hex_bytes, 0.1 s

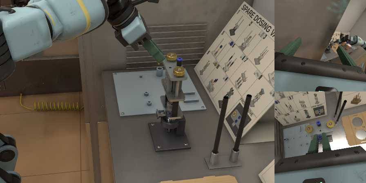R 57 383 721, 62 78 9, 14 0 -99, 12. L -338 99 1235, 90 14 -40, -40 -7 -92, 110. Base. Camera 646, 1 56 83, 100 -2 0

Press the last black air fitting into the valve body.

800800800800800800FF9800800800800800800000800800800
